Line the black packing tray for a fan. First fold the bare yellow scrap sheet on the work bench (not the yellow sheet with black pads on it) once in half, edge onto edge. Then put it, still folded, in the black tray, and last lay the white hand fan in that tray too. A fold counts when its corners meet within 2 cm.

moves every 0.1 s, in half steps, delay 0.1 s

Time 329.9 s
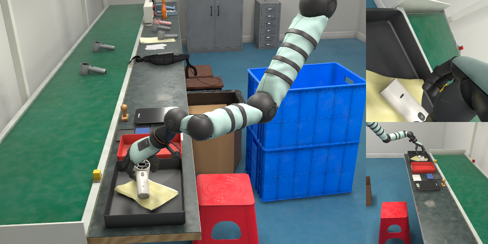C525 R466680537496591542403507476052t515513624i524581625m505580626r486580622l465581609e561635552

R527486473499478471500
R522488478499482477500
R518490486500488484500
R512496493498494489500
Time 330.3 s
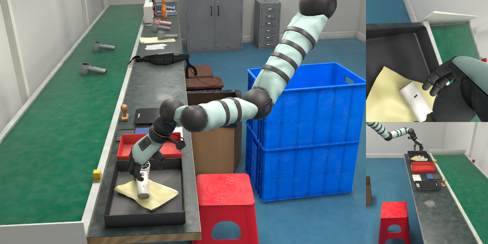C525 R472677531507591542411525461052t515513624i524581625m505580626r486580622l465581609e556630549

R503498497499498496500
hold
hold
R506490499495500505500
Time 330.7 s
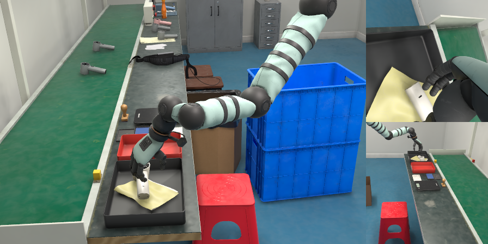C525 R474676530510590542414529458052t515513624i524581625m505580626r486580622l465581609e555628548

R513480497489500512500
R520474494484500517500
R525466491481500520500
R527464492478500524500
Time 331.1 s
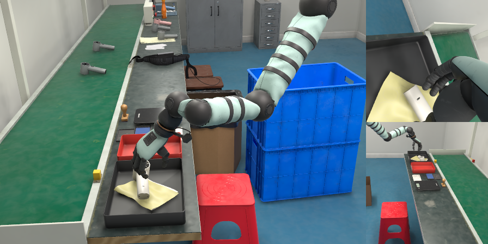C525 R476673529503594534412518457052t515513624i524581625m505580626r486580622l465581609e559633551

R527464492478500524500
R526464494478500522500
R523464491478500524500
R524466493478500524500
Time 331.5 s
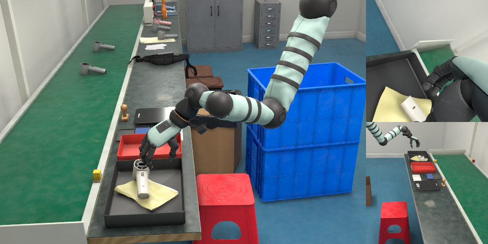C525 R481664527486597518411495455052t515513624i524581625m505580626r486580622l465581609e571643557

R526468494478500522500
R520472492483500519500
R514480493487500513500
R507490496
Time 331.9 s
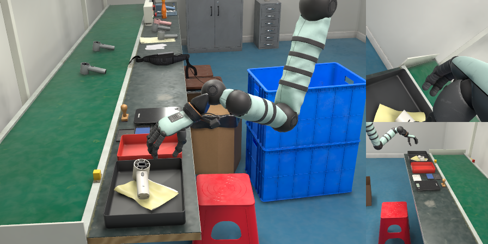C525 R485657525470595504413475458052t515513624i524581625m505580626r486580622l465581609e583650567

hold
hold
hold
R500500500
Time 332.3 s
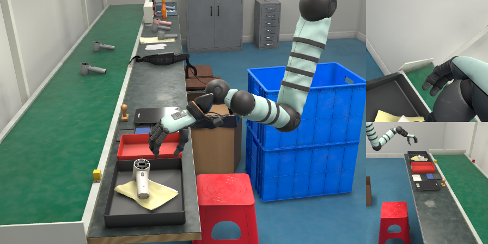C525 R486656524467595501414471458052t515513624i524581625m505580626r486580622l465581609e585651569

hold
hold
hold
hold
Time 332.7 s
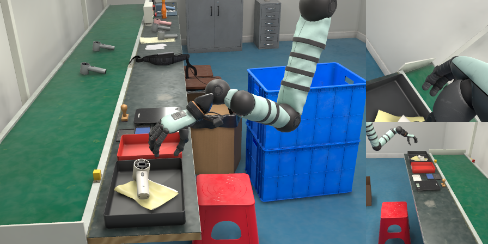C525 R486656524468595501414471458052t515513624i524581625m505580626r486580622l465581609e585651569

hold
hold
hold
hold
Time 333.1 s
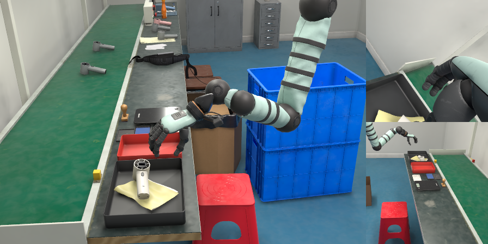C525 R486656524468595501414471458052t515513624i524581625m505580626r486580622l465581609e585651569

done
